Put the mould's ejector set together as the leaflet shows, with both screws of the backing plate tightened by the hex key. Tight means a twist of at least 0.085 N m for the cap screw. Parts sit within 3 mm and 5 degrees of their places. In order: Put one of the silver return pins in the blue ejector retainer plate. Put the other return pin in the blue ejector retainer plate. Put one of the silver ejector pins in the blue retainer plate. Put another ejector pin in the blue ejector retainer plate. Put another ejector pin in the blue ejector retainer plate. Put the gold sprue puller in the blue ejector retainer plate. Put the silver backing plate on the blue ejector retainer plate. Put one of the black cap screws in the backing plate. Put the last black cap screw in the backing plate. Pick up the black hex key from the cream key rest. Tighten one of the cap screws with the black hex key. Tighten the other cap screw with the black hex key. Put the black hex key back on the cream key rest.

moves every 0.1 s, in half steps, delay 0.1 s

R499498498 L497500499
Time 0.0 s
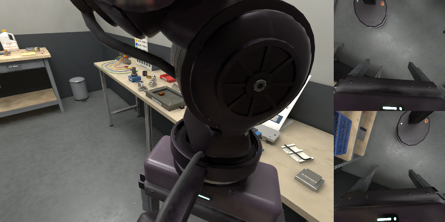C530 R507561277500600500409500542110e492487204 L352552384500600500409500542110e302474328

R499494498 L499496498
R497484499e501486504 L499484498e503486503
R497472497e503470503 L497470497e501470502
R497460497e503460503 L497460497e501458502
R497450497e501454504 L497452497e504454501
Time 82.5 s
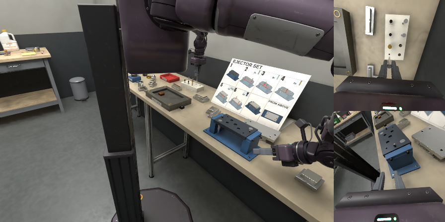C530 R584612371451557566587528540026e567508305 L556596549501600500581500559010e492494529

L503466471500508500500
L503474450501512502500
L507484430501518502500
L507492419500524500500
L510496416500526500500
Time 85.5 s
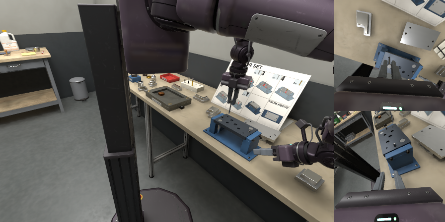C530 R584612371451557566587528540026e567508305 L573588421500600500577500436010e555491489

L504496428500522500500
L503496444499518498500
L503496454499514498500e513492453
L501496461498512501500e509484454
L501500468498510501500e507486459
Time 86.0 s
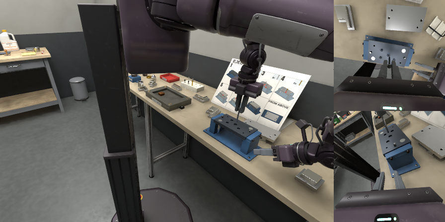C530 R584612371451557566587528540026e567508305 L575587403500600500564500423010e561491471

L501502472499508498500e505492466
L500506483499506498500e503494473
L497512492e502504487
L497514499
L497510503500500500500
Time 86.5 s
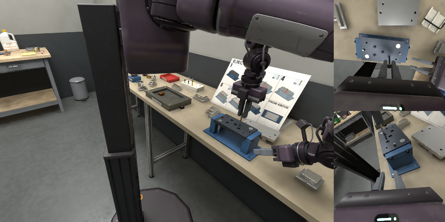C530 R584612371451557566587528541026e567508305 L575590397500600500560500420010e563489464

L499506503
L497506503
L496502501
hold
hold
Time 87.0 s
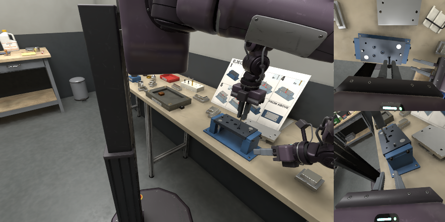C530 R584612371451557566587528540026e567508305 L575592398500600500560500420010e563491463

hold
hold
hold
L498500505
L496500508
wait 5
L496502501
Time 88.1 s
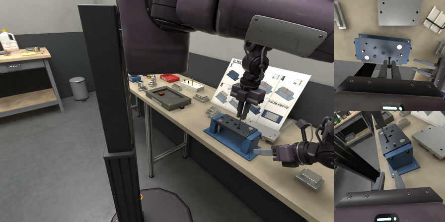C530 R584612371451557566587528541026e567508305 L575592398500600500560500420010e563491464

hold
L497502503
L499502503
hold
hold
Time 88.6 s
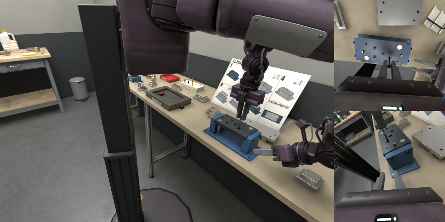C530 R584612371451557566587528540026e567508305 L575593398500600500560500420010e563491464

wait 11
L496500501
L497500499
L497500499
hold
hold
hold
hold
hold
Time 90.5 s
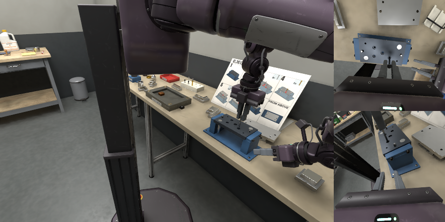C530 R584612371451557566587528540026e567508305 L575593398500600500560500420010e563491463

hold
L496500501
L497502503
L497502503
L498504501
hold
L496502501
L497502503
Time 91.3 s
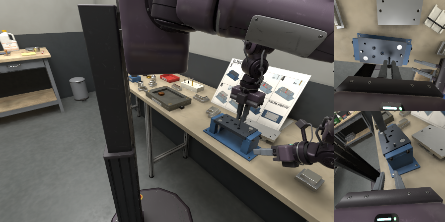C530 R584612371451557566587528540026e567508305 L575594398500600500560500420010e563492463

hold
L499500503
hold
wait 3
L496504501
L496508501
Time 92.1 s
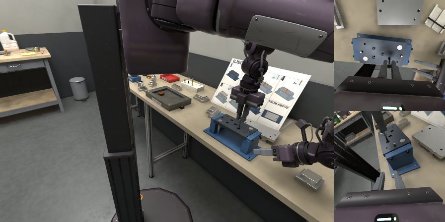C530 R584612371451557566587528540026e567508305 L575595398500600500560500420010e563492463

L496514501
L498518501
L498520501
L496522501
L497518503
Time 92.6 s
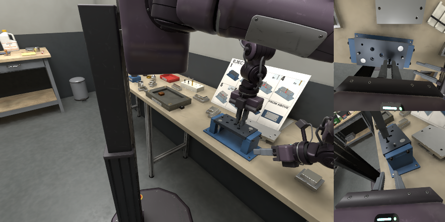C530 R584612371451557566587528540026e567508305 L575600398500600500560500420010e563495462

L499512503
L499510503
L496506501
L496502501
hold
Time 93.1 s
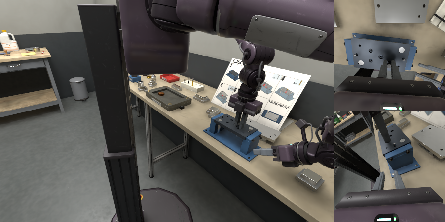C530 R584612371451557566587528540026e567508305 L575603398500600500560500420010e563497461

hold
hold
L499498503500500500515
hold
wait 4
L496500501
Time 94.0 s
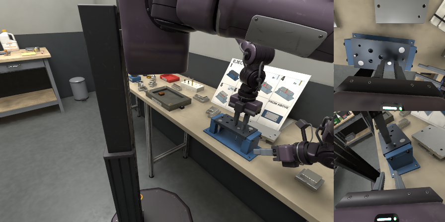C530 R584612371451557566587528540026e567508305 L575603398500600500560500420025e563498461

hold
hold
hold
L498492501
L498484501
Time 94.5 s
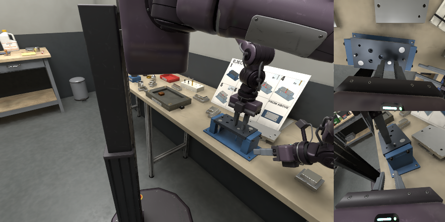C530 R584612371451557566587528540026e567508305 L575603398500600500560500420025e563498461

L497472503
L496464508500498500500
L496464525500494500500
L493474545500490500500
L491488569500482500500e490486563
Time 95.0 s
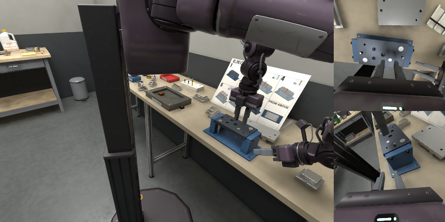C530 R584612371451557566587528541026e567508305 L575596400500600500561500421025e563494465

L488498587500478500500e481488572
L485500596500476500500
L482500600500474500500
L481500602500472500500
L479502603500472500500
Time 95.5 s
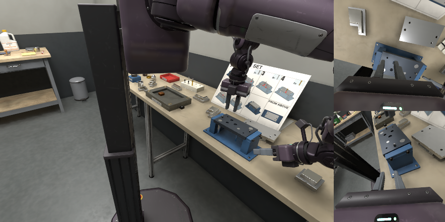C530 R584612371451557566587528541026e567508305 L572595423501600500576499435025e556491487

L479504603500474500500e445494579
L480504605500474500500
L481502602500472500500
L484502603500472500500
L486502605501474502500
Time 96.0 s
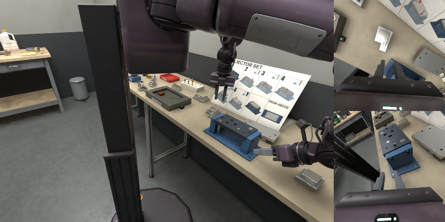C530 R584612371451557566587528540026e567508305 L567595451501600500591499458025e539490510

L484504605501474502500e424494550
L486504603500474500500e421506545
L485504601502472499500e420516539
L485504601502472499500
L485504601500474500500
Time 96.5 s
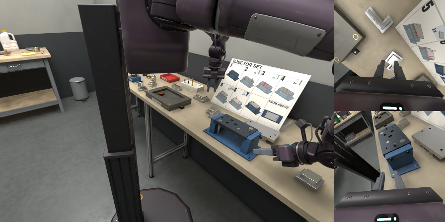C530 R584612371451557566587528540026e567508305 L564597480500600500599500483025e515492524

L486504603500474500500
L486502603502472499500
L484502599500472500500
L484502599500474500500
L485502601502474499500
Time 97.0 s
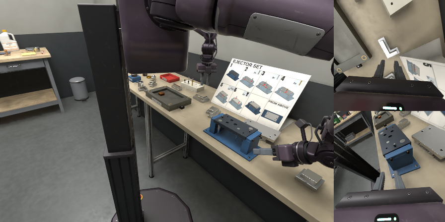C530 R584612371451557566587528540026e567508305 L560598509500600499600500509025e497493529

L484502599502472499500
L484502599500472500500
L484504599500474500500
L486504598503474501500
L486500598503474501500
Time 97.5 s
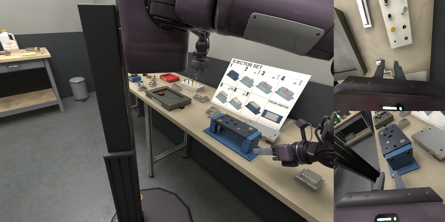C530 R584612371451557566587528540026e567508305 L556599537501600499594500534025e491494529

L485500595500474500500e523496500
L486502586500476500500
L490500574502480499500
L489502559502484499500
L491510546502490499500
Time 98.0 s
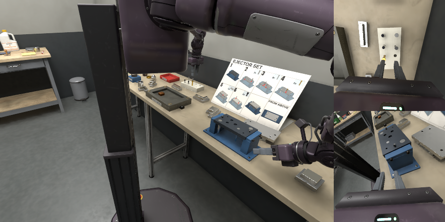C530 R584612372451557566587528540026e567508305 L553600562500600499584500555025e496494529

L493516534502494499500
L497518520
L498514511
L498510505
L497506503
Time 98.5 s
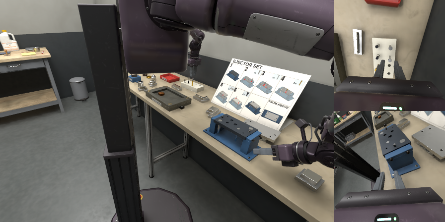C530 R584612371451557566587528540026e567508305 L552605571500600500580500559025e502497528

hold
hold
hold
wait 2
L498496494
L499496492
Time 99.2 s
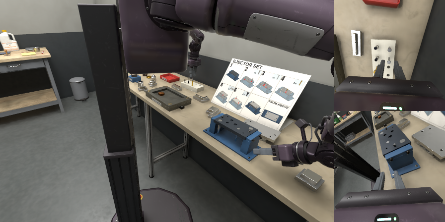C530 R584612371451557566587528540026e567508305 L551606572500600500580500559025e503497528

hold
hold
hold
L497500499
L497506497
L498510494
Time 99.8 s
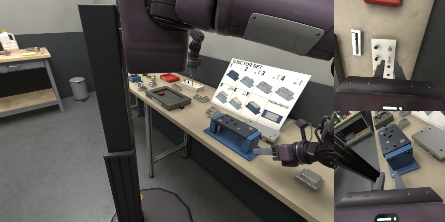C530 R584612371451557566587528540026e567508305 L552606572500600500580500559025e503497528

L498514494
L499516496
L499516498
L499512498
L499508498
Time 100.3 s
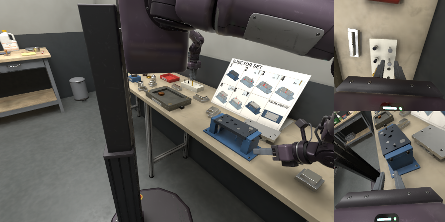C530 R584612371451557566587528540026e567508305 L552611571500600500580500559025e505499527

L497506499
L497504499
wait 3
L499498496500500500474
hold
hold
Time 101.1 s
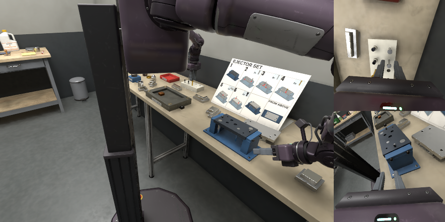C530 R584612371451557566587528540026e567508305 L552613571500600500580500559025e506501527

hold
hold
hold
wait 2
L497492497
L497486497
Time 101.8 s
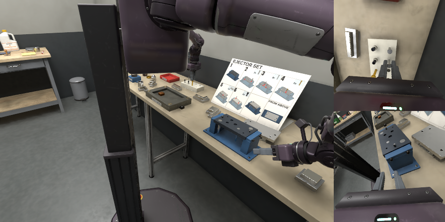C530 R584612371451557566587528540026e567508305 L552613571500600500580500559010e506501527

L497482497
L499478496
L499476496
L497476499
L497476499
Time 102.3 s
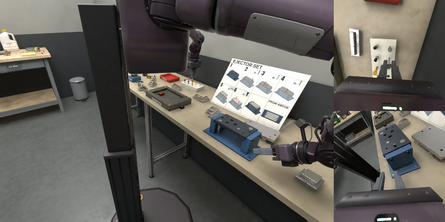C530 R584612371451557566587528540026e567508305 L552608571500600500580500559010e504499527

L499476496
L499476496
L497476497
L497472497
L497466497
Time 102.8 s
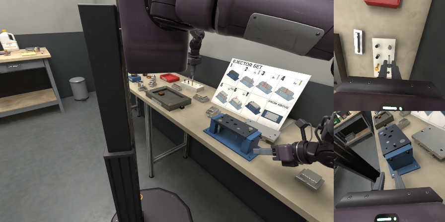C530 R584612371451557566587528540026e567508305 L552602571500600500580500559010e501496528

L497458497
L499452490500502500500
L501456468500508500500
L501466444500514500500
L503480425500518500500
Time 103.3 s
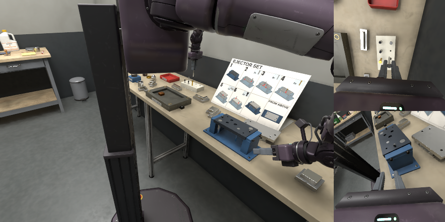C530 R584612372451557566587528540026e567508305 L552591567501600500583499556010e495494529

L502490416498522501500
L503494414498524501500
L503496414500524500500
L505496413500524500500
L505496411500522500500
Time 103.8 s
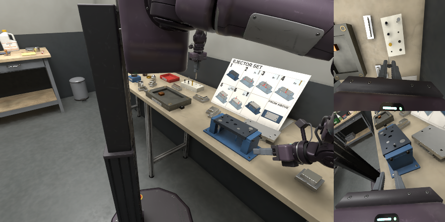C530 R584612371451557566587528540026e567508305 L554589545500600500593500537010e486494529

L505496411500522500500
L505496413498524501500
L508496414498524501500
L507498417500524500500
L508498416500524500500
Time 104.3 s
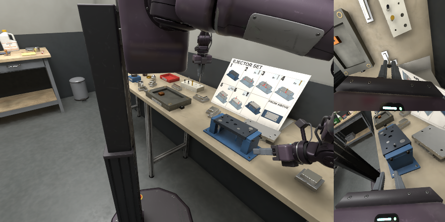C530 R584612371451557566587528540026e567508305 L556589521500600500599500515010e487494529

Re501504504 L510498416500524500500e542490498
L512498413500524500500e548486498
L512496413499522498500
L507498413498522501500
L505496413498524501500
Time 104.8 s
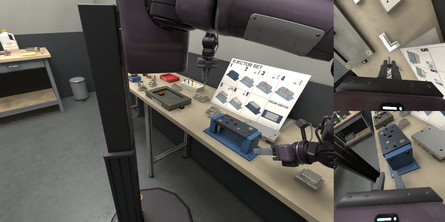C530 R584612371451557566587528540026e567508305 L559589498500600500600500493010e497492529

L503496414500524500500
L503498414500524500500
L503498414500524500500e572494476
L506496415499524498500e575488471
L506494415499524498500
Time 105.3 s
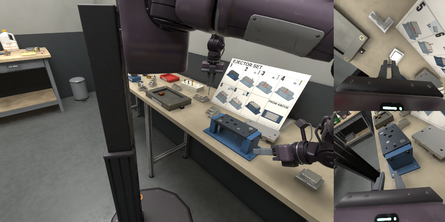C530 R584612371451557566587528540026e567509305 L561588474500600500595500470010e514491525

L504496416498522501500
L506498415498522501500
L508496414500524500500
L508496414500524500500
L508496414500524500500e569500437
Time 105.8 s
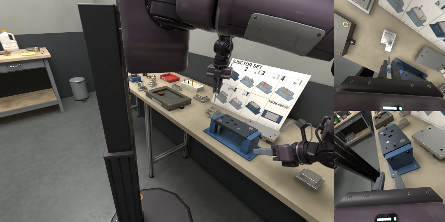C530 R584612371451557566587528540026e567508305 L564587451500600500586500449010e534490514

L505496413499524498500e565498432
L503496414499524498500e559502428
L504496416500522500500e554498430
L503498420498522501500
L504496428497520499500
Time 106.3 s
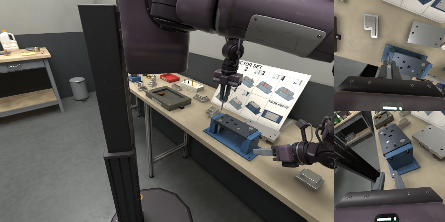C530 R584612371451557566587528540026e567508305 L566587427500600500572500431010e551490495

L499498439500518500500
L499496449500514500500
L500496460499512498500
L500502470499508498500
L498510477500506500500
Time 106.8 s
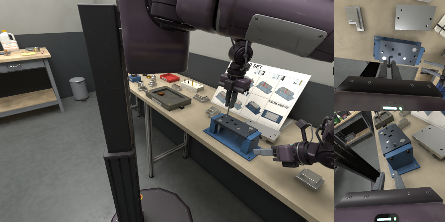C530 R584612371451557566587528541026e567508305 L567586411500600500562500421010e559491480

L498514488
L499516498500502500500
L499514503
L499510503
L498506501
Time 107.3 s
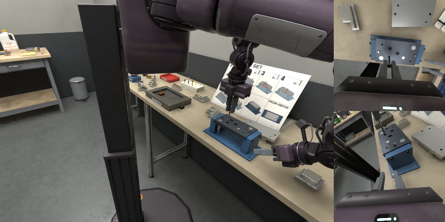C530 R584612371451557566587528540026e567508305 L567591409500600500560500420010e560493476

L498504501
hold
hold
hold
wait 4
L496500506
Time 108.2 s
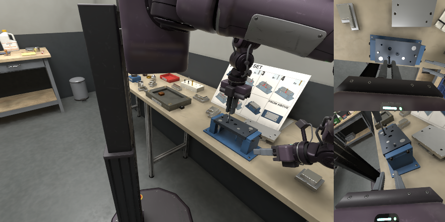C530 R584612371451557566587528540026e567508305 L567591409500600500560500420010e560494476

hold
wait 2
L497500503
hold
L496502501
L496504501
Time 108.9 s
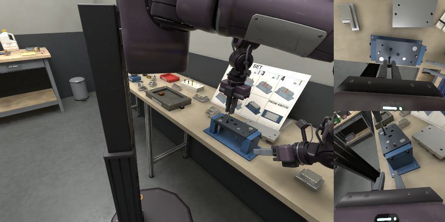C530 R584612371451557566587528540026e567508305 L567592410500600500560500420010e560494477

hold
L497502503
hold
hold
hold
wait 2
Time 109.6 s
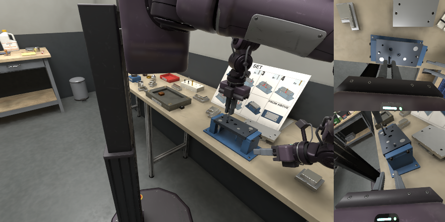C530 R584612371451557566587528540026e567508305 L567593410500600500560500420010e560495477

hold
hold
hold
L498498501
hold
L500498500
hold
hold
L496500501
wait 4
L496500501
hold
L496498501
hold
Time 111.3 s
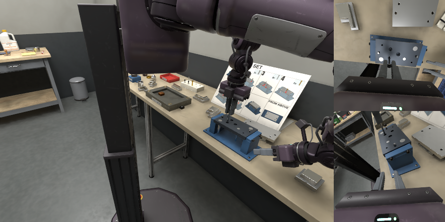C530 R584612371451557566587528540026e567508305 L567593409500600500560500420010e560495476

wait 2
L497500503
L497502503
L498504501
L498506501
hold
L496508501
hold
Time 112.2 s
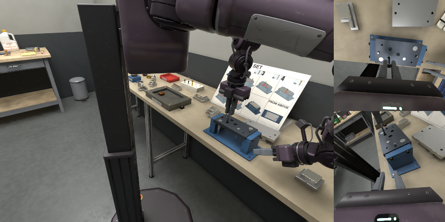C530 R584612371451557566587528540026e567508305 L567593409500600500560500420010e560495476

L497510503
hold
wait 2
L495508504
L495506504
L495504504
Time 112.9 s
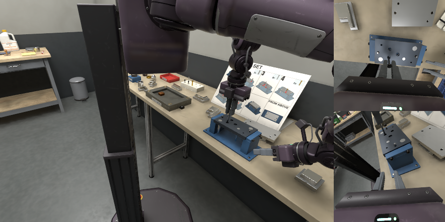C530 R584612371451557566587528540026e567508305 L567593409500600500560500420010e560495476

L497502503
L497500503
L496498501
L496496501
L497494503
L497496503
hold
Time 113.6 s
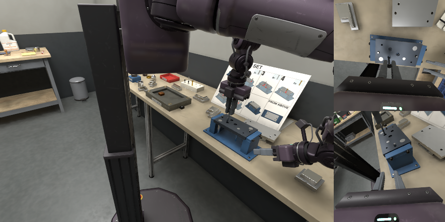C530 R584612371451557566587528540026e567508305 L567593409500600500560500420010e560495476

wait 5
L498500501
hold
L498500501
L498500501
L498500501
L498500501
hold
hold
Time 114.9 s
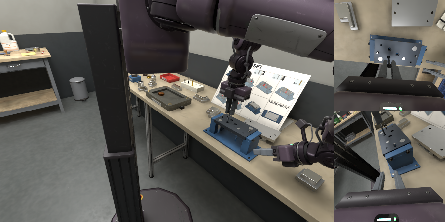C530 R584612371451557566587528540026e567508305 L567593409500600500560500420010e560495476

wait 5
L498500501
hold
L496502501
hold
hold
L496500501
hold
hold
hold
L499498503
hold
hold
